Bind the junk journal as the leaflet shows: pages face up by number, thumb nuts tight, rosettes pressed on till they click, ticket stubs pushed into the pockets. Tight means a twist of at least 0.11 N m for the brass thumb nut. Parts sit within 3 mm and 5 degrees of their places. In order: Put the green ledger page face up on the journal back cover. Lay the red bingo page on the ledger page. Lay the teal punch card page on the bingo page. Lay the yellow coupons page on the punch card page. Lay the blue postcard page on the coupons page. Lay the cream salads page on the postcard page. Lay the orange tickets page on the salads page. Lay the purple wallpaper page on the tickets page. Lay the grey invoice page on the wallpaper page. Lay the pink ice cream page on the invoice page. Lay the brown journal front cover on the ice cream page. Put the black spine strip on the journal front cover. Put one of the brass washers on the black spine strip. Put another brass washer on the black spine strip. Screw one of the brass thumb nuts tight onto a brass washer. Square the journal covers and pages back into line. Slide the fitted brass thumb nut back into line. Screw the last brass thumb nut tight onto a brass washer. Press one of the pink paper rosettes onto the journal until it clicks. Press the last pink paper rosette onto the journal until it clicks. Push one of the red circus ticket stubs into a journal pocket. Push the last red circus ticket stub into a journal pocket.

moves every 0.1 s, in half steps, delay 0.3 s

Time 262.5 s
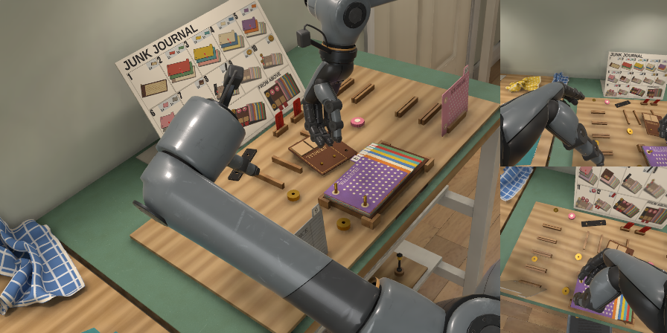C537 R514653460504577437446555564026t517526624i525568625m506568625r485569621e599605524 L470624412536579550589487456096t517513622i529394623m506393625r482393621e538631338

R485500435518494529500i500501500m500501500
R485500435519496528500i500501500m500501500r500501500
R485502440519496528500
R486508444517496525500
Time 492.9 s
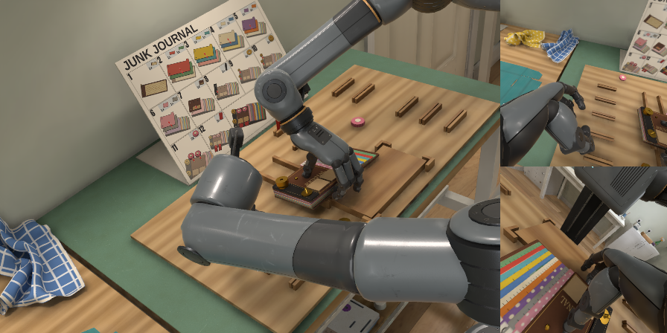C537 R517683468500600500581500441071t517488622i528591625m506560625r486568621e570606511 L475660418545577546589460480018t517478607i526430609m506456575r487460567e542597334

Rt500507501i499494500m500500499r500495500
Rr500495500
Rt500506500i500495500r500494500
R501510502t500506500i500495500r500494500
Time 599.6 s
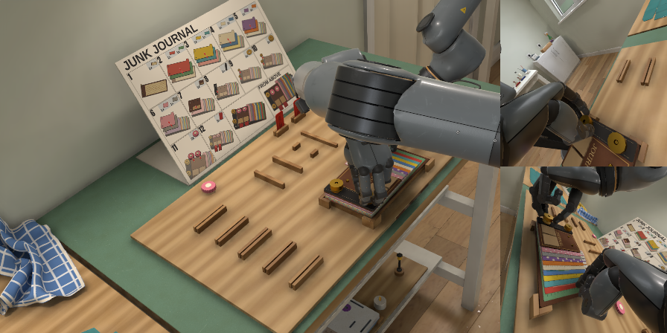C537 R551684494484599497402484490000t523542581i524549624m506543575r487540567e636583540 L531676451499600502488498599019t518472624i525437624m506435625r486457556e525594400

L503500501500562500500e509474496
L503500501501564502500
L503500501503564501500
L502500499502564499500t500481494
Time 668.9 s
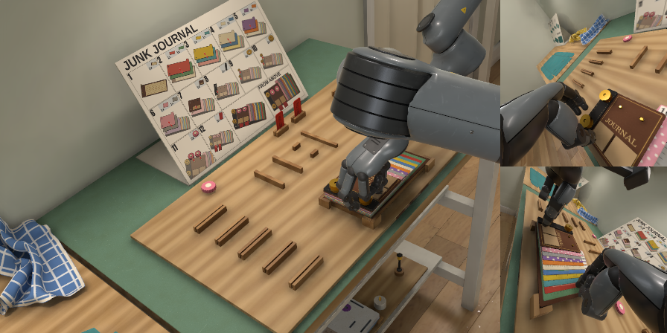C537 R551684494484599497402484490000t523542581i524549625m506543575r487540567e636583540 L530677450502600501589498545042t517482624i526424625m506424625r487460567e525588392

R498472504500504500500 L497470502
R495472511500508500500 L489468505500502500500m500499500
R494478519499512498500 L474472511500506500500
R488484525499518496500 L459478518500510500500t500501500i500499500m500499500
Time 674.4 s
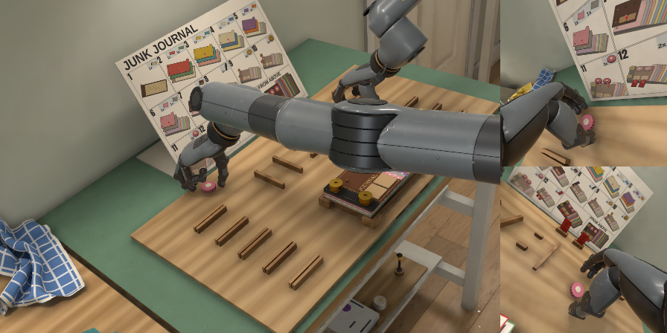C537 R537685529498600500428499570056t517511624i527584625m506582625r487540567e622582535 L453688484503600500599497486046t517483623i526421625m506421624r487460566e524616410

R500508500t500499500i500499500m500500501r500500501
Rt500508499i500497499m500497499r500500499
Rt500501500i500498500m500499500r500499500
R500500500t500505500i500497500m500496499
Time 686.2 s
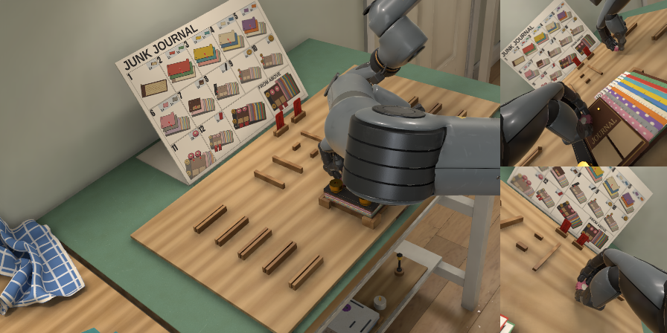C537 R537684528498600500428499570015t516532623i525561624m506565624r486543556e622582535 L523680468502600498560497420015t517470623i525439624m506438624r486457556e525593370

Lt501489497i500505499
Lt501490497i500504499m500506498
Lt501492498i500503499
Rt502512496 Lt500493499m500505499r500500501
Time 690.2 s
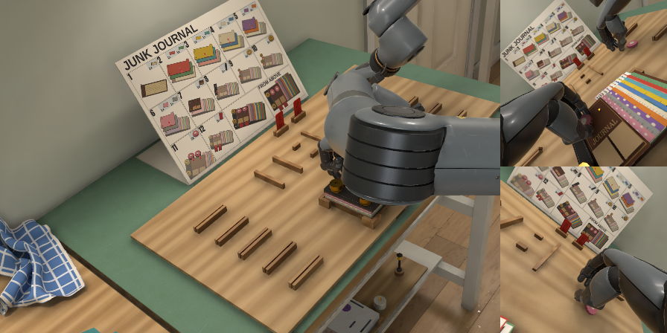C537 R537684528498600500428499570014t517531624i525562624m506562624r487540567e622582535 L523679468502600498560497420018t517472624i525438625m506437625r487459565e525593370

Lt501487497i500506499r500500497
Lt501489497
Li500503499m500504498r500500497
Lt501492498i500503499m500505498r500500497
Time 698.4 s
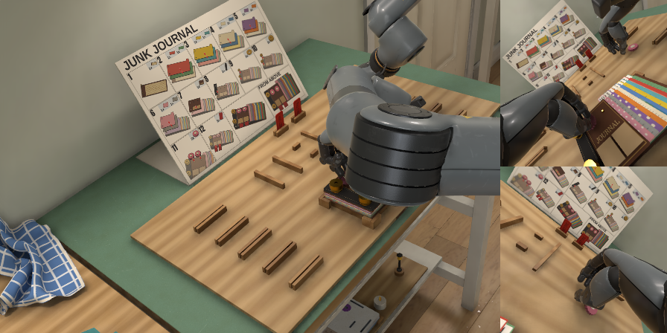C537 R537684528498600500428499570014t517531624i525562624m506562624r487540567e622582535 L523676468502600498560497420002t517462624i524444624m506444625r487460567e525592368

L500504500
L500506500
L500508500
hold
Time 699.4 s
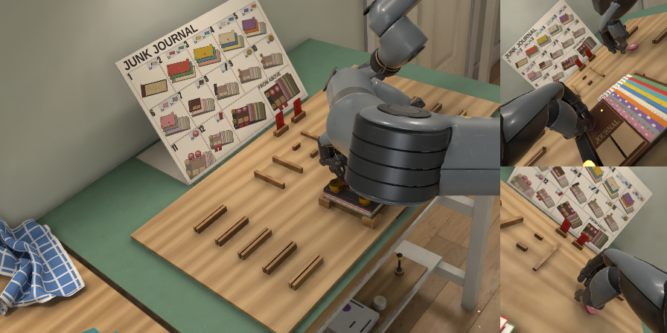C537 R537684528498600500428499570014t517531624i525562624m506562624r487540567e622582535 L523676468502600498560497420002t517462624i524444624m506444625r487460567e525592369

L499514498500500500500
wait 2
L499512498
L499508498
L497504499i500499501
L497500499t500504501i500496501m500497500
L499496498
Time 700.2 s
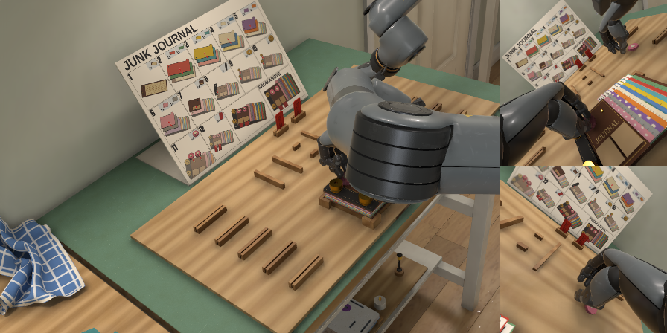C537 R537684528498600500428499570014t517531624i525562624m506562624r487540567e622582535 L523676468502600498560498420002t517462623i524444624m506444625r487460567e525592369

L500494500i500495500
Lt500507500i501492500m500494500
Lm500493500
hold
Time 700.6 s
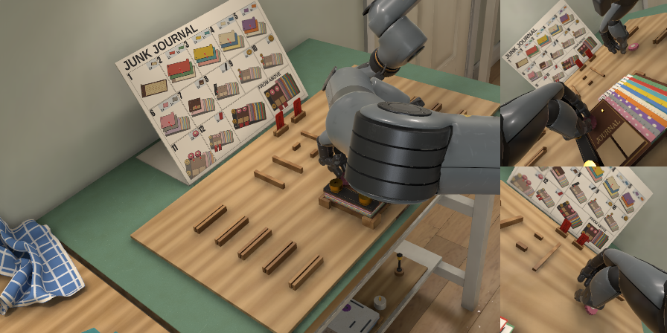C537 R537684529498600500428499570014t517531624i525562624m506562624r487540567e623582535 L523676468502600498560497420009t517466624i525440625m506441625r487460567e526591368

hold
hold
hold
hold
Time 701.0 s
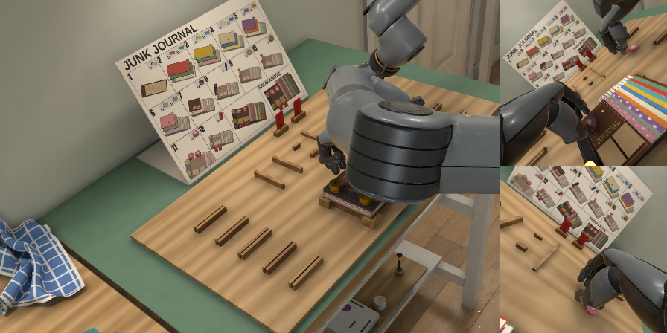C537 R537684529498600500428499570014t517531624i525562624m506562624r487540567e623582535 L523676468502600498560498420021t517472624i525434625m506434625r487460567e526591368

Lt500502500i500499500m500499500
L500498500t500507500i501494500m500493500
Lt500507500
hold
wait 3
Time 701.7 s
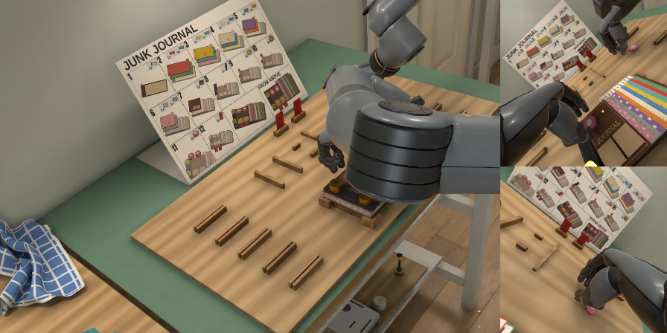C537 R537684528498600500428499570014t517531624i525562624m506562624r487540567e623582535 L523675468502600498560498420034t516479624i526428625m506427625r487460567e526591368

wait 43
Lt500501500i500499500
L500500500t500504500i500497500m500497500
hold
hold
hold
L500500500
hold
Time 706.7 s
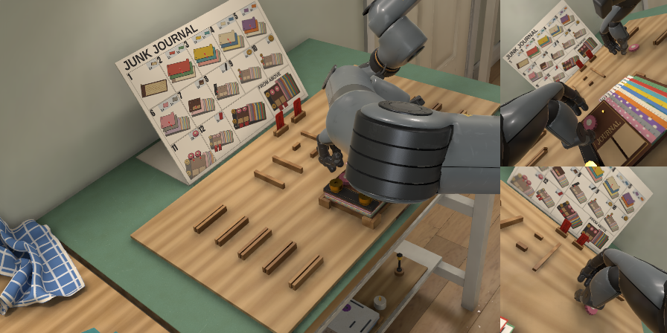C537 R537684529498600500428499570014t517531624i525562624m506562624r487540567e623582535 L522675468502600498560498420042t516483624i526425625m506424625r487460567e526591368

hold
L500502500
L500504500
L501510502
L501514502
L503514501
L503512501
L500510500
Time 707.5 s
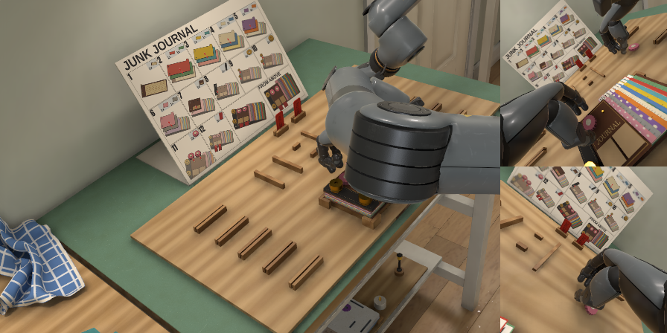C537 R537684528498600500428499570014t517531624i525562624m506562624r487540567e623582535 L523677468502600498560497420042t516483624i526425625m506424625r487460567e525592369

L500506500
hold
hold
hold
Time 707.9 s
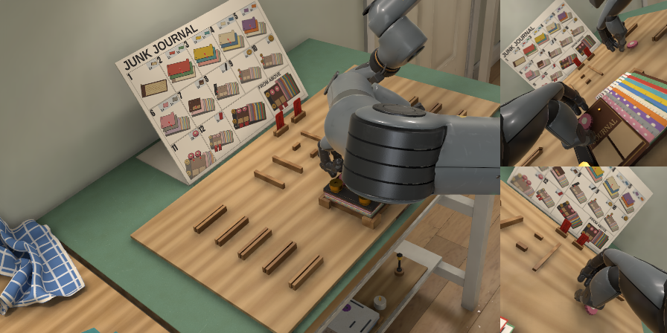C537 R537684529498600500428499570014t517531624i525562624m506562624r487540567e623582535 L523679468502600498560498420042t516483624i526425625m506424625r487460567e525593370

Lt500496500i500504500m500502500
Lt500490500i499507500m500508500
Lt500488500m500512500
Lt500494500i500501500m500505500
Lt500495500i500500499m500497500
Lt501496498i499508498m500502499r500500499
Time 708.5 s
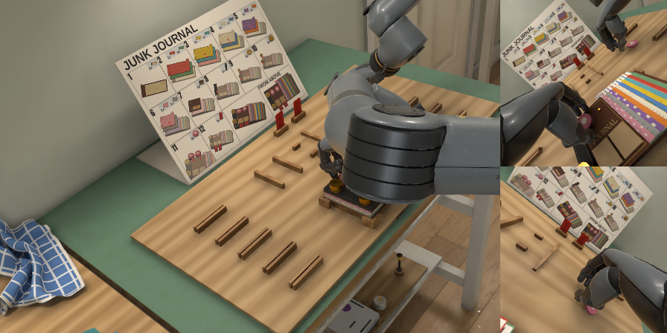C537 R537684529498600500428499570014t517531624i525562624m506562624r487540567e623582535 L523679468502600498560497420030t516476624i526428626m506431625r487460567e525593370

Lt501495498r500500497
Li499508499
Li500503500r500500497
Lr500500497
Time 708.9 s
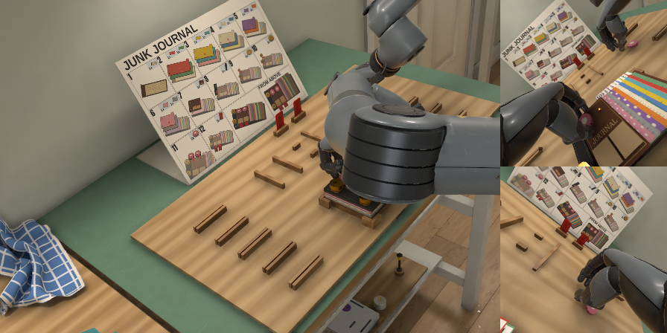C537 R537684528498600500428499570014t517531624i525562624m506562624r487540567e623582535 L523680468502600498560497420020t517471623i525434624m506434624r487460565e525593370

Li500501500r500500497
Lt500498500r500499498
L497498499
hold
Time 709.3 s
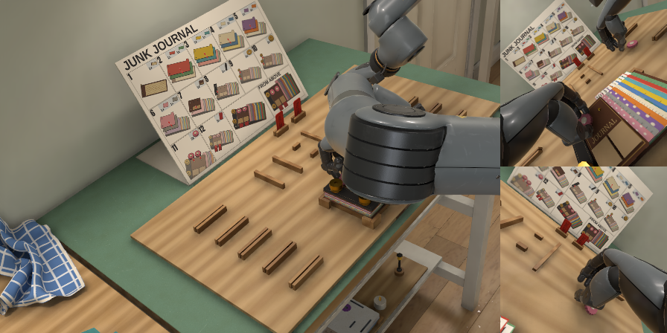C537 R537684528498600500428499570014t517531624i525562624m506562624r487540567e623582535 L523679468502600498560498420019t517471623i525436624m506434624r487460562e525593370

L500496500
L500496500
hold
hold
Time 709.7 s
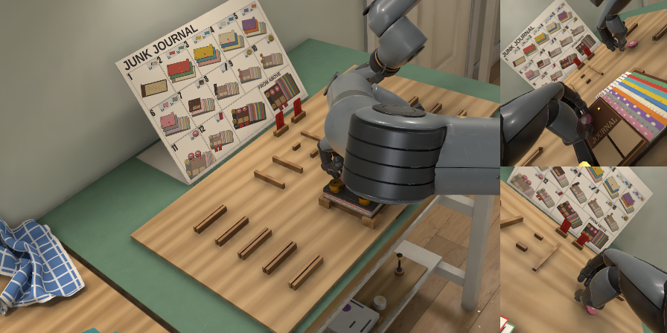C537 R537684529498600500428499570014t517531624i525562624m506562624r487540567e623582535 L523679468502600498560497420019t517471623i525436624m506435624r487459561e525593370

hold
L500500500
L500500500500502500500
L502502499
L502502499500502500500
hold
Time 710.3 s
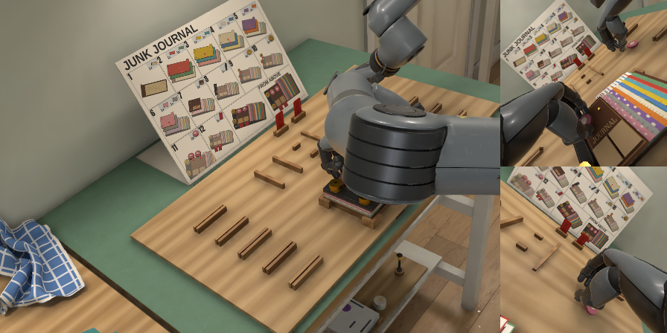C537 R537684529498600500428499570014t517531624i525562624m506562624r487540567e623582535 L523679468502600498560498420019t517471623i525436624m506435624r487459561e525593370

L500502500
hold
hold
hold
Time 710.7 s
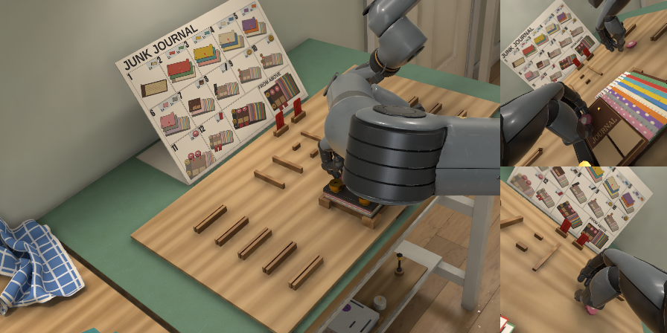C537 R537684529498600500428499570014t517531624i525562624m506562624r487540567e623582535 L523679468502600498558498419020t517471623i525435624m506435624r487459561e525593370

Lt500499500
Lt500501500i500499500m500499500
Lt500502500i500498500m500498500
Lt500503500i500496500m500497500
Lt500504500i500496500m500496500
Lt500508500i501493500m500494500r500500502
Lt500509500m500495500r500501504
Lt500506500m500496500r500501504
Lt499502500i500498500r500501503
Lr500500502
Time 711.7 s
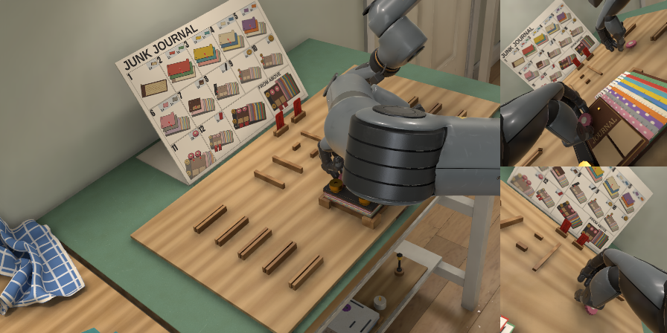C537 R537684529498600500428499570014t517531624i525562624m506562624r487540567e623582535 L523679468502600498559498419031t517477623i526430624m506429624r487459562e525593370

Lt500499501r500500502
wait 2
R501500502t500499500i500501500m500501500 L500498500
R505500504t500497500i500503500m500503500 L500494500
R510500508t500496500i500504500m500504500 L500486500
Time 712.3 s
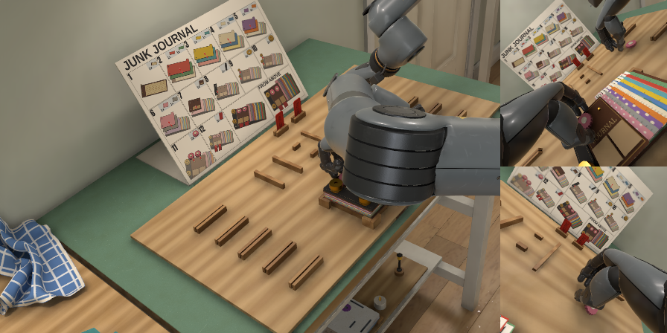C537 R537684529498600500428499570014t517531624i525562624m506562624r487540567e623582535 L523679468502600498558497419037t517480624i526427624m506426624r487460567e525593370

R514498510t500498500i500502500m500502500 L501478502
R521498512t500494500i501506500m500506500 L499472506
R525500515t500497500i500502500m500503500 L495468511
R524502517t500493500i501507500m500507500 L489470522500498500500
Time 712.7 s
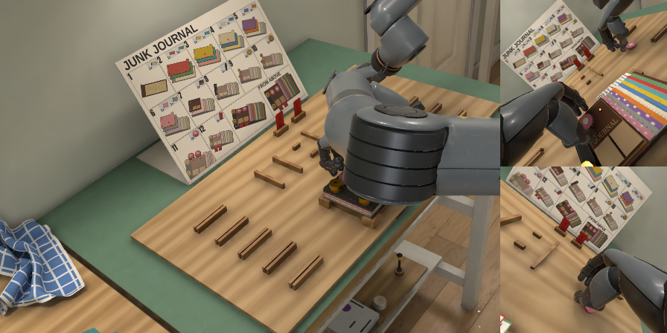C537 R539684530498600500428499570021t517528624i525566624m506565624r487540567e625582536 L523677468502600498558498419037t517480624i526427624m506426624r487460567e525592369

R523502516t500498500i500502500m500502500 L483476536500496500500t500499500i500501501m500501501
R519504514t500493500i501507500m500506500 L474484554500494500500t500495499i500501500m500501500r500500499e493494551
R515506511t500498500i500501500m500501500 L466488567500494500500t500498499i500501500m500501500r500499500
R510508508t500493500i501506500m500507500 L463494576500494500500t500497500i500501500m500501500r500499500
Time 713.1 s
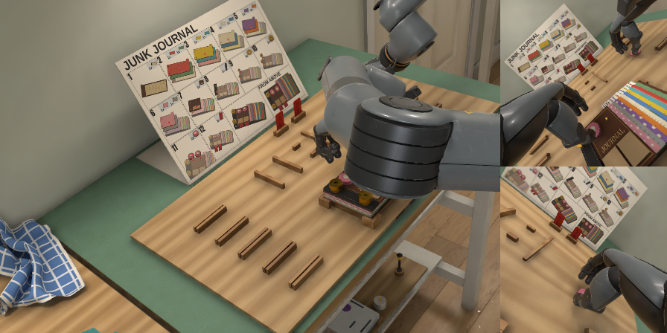C537 R544684533498600500428499570032t517523624i526571624m506571624r487540567e630582538 L521671473502600498560498420037t517480624i526427624m506427624r487460567e525590372

R507510503m500505500 L462498582500494500500t500497500i500502500m500502500r500500498
R503514501 L461498585501492502500t500501500i500499500m500500501r500501500
R500514500 L461496585501492502500t500497500i500503500m500502500r500501499
R500512500 L461496585501492502500t499500500i500502500m500502500r500500501
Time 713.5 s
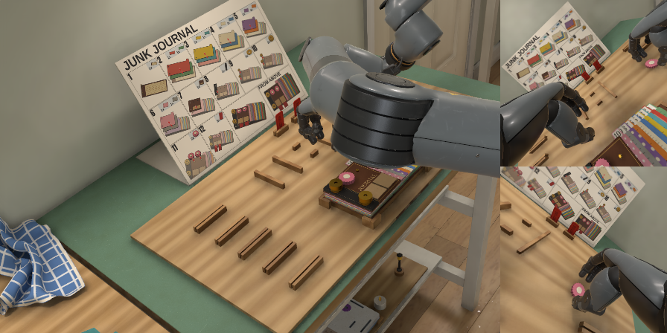C537 R547685535498600499428499570043t517517624i526577625m506577625r487540567e632582539 L513669489502600498563497423031t517476623i526428625m506428624r487459566e524592387

R500510500 L460498583503492501500t500498500i500501500m500502499
R500506500 L462498582503494501500t500496499i500502499m500503499r500499498
R500502500 L462500579501494502500t500501500i500501500m500501500r500500501
L464502571501494502500t500497500i500502500m500501500r500500499
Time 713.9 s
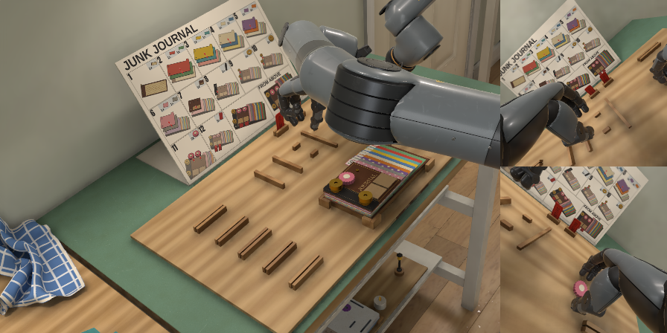C537 R547688535498600500428499570046t516515624i526578625m506578625r487540567e630583539 L504668507503600498568497427028t517475623i526430625m506430624r487460566e525597404

L467504561502494503500t500501501i500500501m500501501r500500502
R500500500 L471508549502496503500m500501500r500500501
L476514536t500496499i500502499m500503499r500500499
L483516521501498502500t500499500i500502500m500501500r500500501
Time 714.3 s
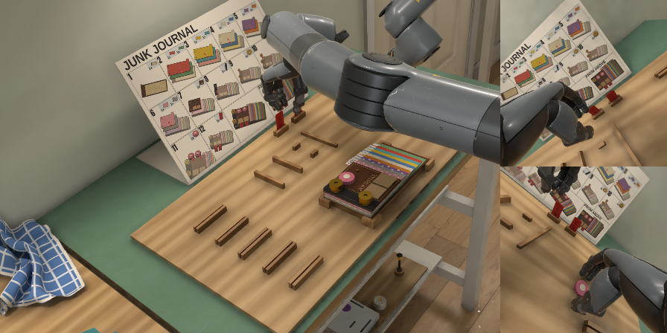C537 R547689535498600500428499570046t516515624i526578625m506578625r487540567e630584539 L497669523503600498571497430025t517473623i525432625m506432624r487460566e530605421

L489514512
L495510506m500500501r500500501
L497506502t500501500
hold
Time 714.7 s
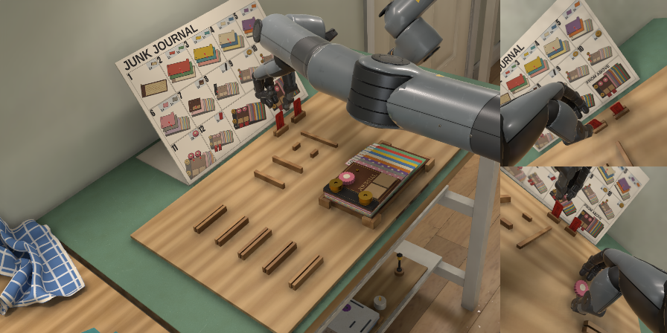C537 R546689535498600500428499570046t516515624i526578625m506578625r487540567e630584539 L493671529502600498572497431022t517472623i525433625m506433624r487460567e534610428

hold
hold
Rt500507500i499495500m500494500
Rt500513500i499489500m500489500
Rt500513500i499488500m500488500
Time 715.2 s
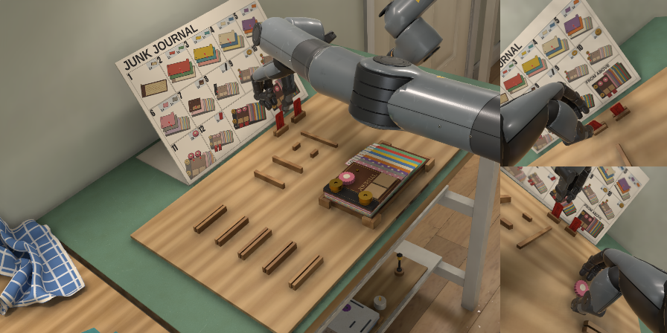C537 R546689535498600500428499570046t516515624i526578625m506578625r487540567e630584539 L493672529502600498572498431023t517473623i525433625m506433625r487460567e534611428

Rt500502500i500498500m500498500
Rt501505499i500498500m500498499r500500498
Rt501507498i500497499m500497499r500500497
hold
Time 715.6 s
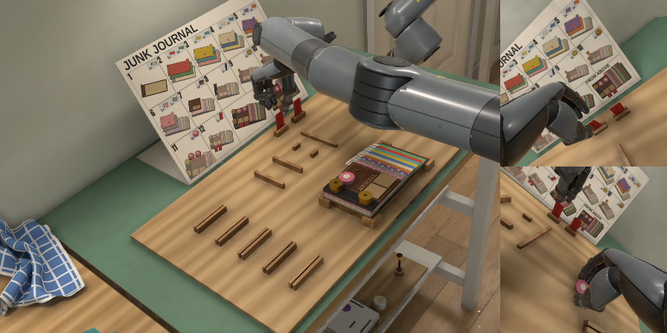C537 R547688535498600499428499570026t516526624i525568625m506568625r487540567e630584539 L493672529502600498572498431023t517473623i525433625m506433625r487460567e534611428

Rr500500497
Rr500500497
Rr500500497
Rr500500497
